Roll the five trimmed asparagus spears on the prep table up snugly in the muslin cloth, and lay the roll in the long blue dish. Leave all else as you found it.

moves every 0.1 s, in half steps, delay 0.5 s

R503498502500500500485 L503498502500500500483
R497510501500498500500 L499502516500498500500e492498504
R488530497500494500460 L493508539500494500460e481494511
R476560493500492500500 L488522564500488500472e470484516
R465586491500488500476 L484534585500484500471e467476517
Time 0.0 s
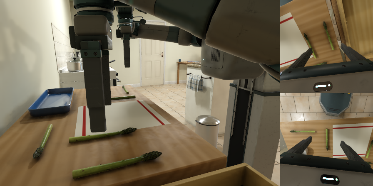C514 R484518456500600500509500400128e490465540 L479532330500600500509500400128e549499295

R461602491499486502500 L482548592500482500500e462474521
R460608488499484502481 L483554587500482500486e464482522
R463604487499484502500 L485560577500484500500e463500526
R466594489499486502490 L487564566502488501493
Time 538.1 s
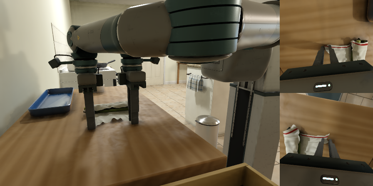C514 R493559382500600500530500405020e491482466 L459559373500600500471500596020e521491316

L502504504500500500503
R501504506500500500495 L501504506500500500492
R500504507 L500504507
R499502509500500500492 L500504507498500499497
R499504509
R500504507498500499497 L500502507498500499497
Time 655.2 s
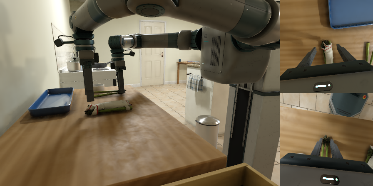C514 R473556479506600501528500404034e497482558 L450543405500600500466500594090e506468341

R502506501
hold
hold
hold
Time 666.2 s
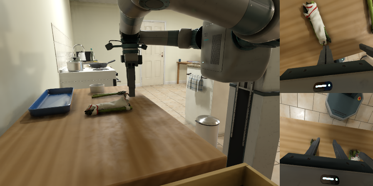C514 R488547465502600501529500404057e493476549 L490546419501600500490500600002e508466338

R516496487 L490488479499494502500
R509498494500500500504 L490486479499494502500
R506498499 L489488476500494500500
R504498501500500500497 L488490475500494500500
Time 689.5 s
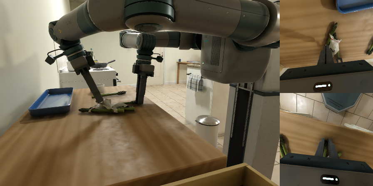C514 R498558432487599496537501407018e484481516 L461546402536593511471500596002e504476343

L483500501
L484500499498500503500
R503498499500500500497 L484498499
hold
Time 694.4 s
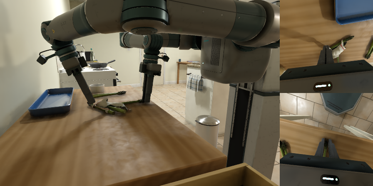C514 R506557436487599496537501407017e484481516 L453547401533594510471500596002e502477347

R519496508
R517498507
R516498506
R517500507
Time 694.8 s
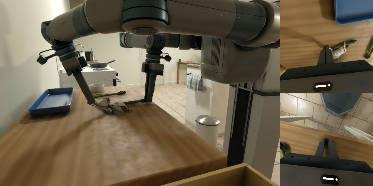C514 R508557437487599496537501407017e484481516 L453547401533594510471500596002e502477347

R518500505
R518498505
R518496505
R519496508e501496498
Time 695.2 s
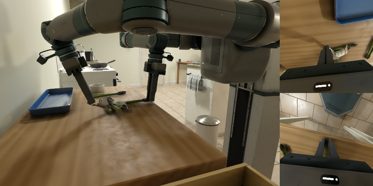C514 R511557438487599496537501407017e484481516 L453547401533594510471500596002e502477347

R519498508e500492500
R517498507e500494500
R517498507e499502504
R519498508e499502504
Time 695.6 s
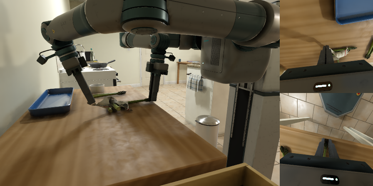C514 R514557439487599496537501407017e484481516 L453547401533594510471500596002e502477347

R517498507e499504504
R514498504
hold
hold
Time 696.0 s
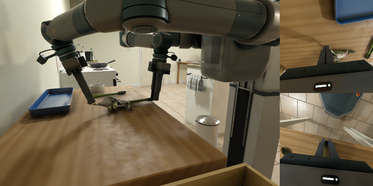C514 R516557440487599496537501407017e484480515 L453547401533594510471500596002e502476347

hold
hold
hold
hold
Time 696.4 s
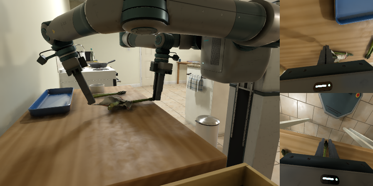C514 R518557441487599496537501407017e484480515 L454547401533594510471500596002e502477347

hold
hold
hold
hold
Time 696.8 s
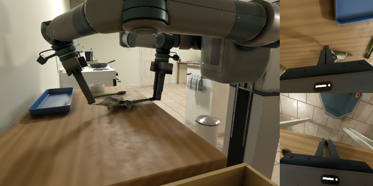C514 R519557441487599496537501407017e484480514 L453547401533594510471500596002e502477347

hold
hold
hold
hold
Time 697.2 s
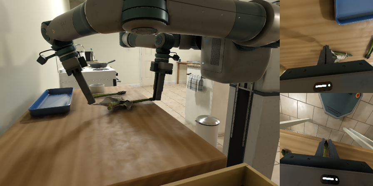C514 R519557441487599496537501407017e484480514 L453547401533594510471500596002e502477347

hold
hold
hold
hold
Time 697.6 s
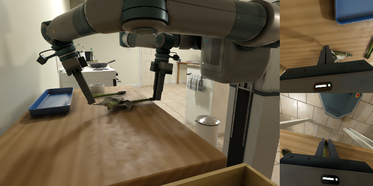C514 R519557441487599496537501407017e484480514 L453547401533594510471500596002e502477347

hold
hold
hold
hold
hold
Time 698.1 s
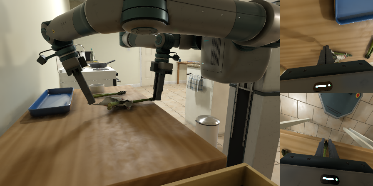C514 R519557441487599496537501407017e484480514 L453547401533594510471500596002e502477347

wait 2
L498498499
L496498495
L493498493
L493496493
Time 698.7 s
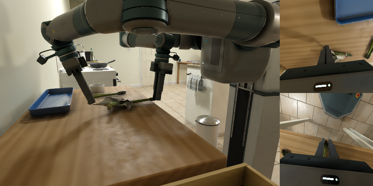C514 R519557441487599496537501407017e484480514 L453547401533594510471500596002e502477347

L492496494e498498511
L492498494e493500514
L490498493e497498512
L490498493
L490498493
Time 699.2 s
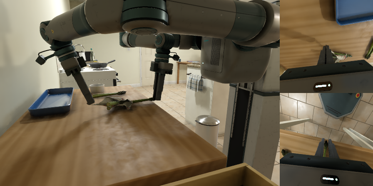C514 R519557441487599496537501407017e484480514 L453547400533594510471500596002e502477347

R503498502 L492496494
L492496494
L490496493
L490498493
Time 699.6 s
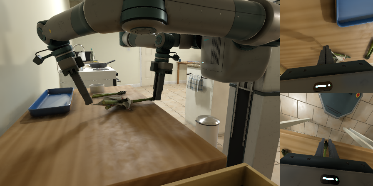C514 R518556441487599496537501407018e484480514 L451547399533594510471500596002e502477348

L490498493
L490498493
L491498492
R502498501500500500500 L506498502500500500500
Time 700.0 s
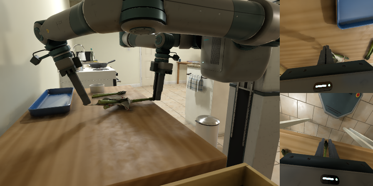C514 R518557440487599496537501407017e484480515 L450547398533594510471500596002e502477350

hold
R503498502500500500497 L508496503499500502500
hold
hold
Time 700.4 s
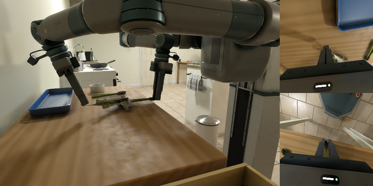C514 R518556440487599496537501407017e484480515 L448547397534594510471500596002e501477351

L500498500
hold
hold
hold
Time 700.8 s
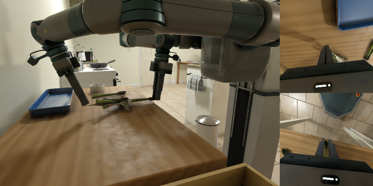C514 R518556440486599496537501407017e484480515 L448547397534594510471500596002e501477350

hold
hold
hold
hold
hold
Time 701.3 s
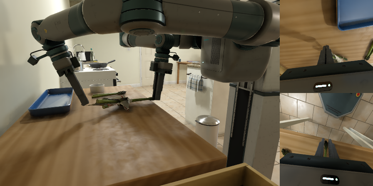C514 R518556440486599496537501407017e484480515 L448547397534594510471500596002e501477350

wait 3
R506500502497500498500
R505500503490500493500
R506500506482500491500 L500498500
R506500509479500488500 L498498499
R507500507477500487500 L498498499
R508498506477500487500 L498498496
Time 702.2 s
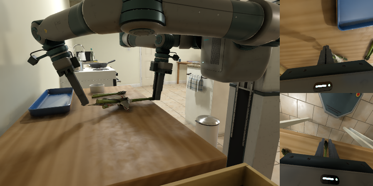C514 R518556440486599495537501407017e484480515 L448547397534594510471500596002e501477350

R509498504477500487500 L498498496
R509498504477500487500 L498498496
R511500502477502487500 L497498498
R512498501477500487500
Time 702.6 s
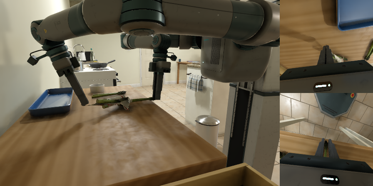C514 R518556441491599486537490408017e485483523 L448547397534594510471500596002e501477351

R512498501484500492500 L497498498
R511500505497500498500 L496498495
R510500507511500505500
R510502507521500509500 L497498493
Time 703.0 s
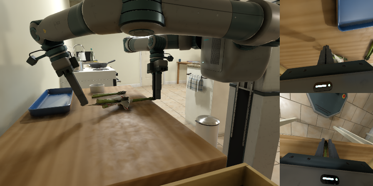C514 R519556441498596473536475410017e488488536 L448547397534594510471500596002e501477351

R507500504525500509500 L499498494
R505500503524500511500 L499498497
R505500503524500511500
R505498503524500511500 L500498500
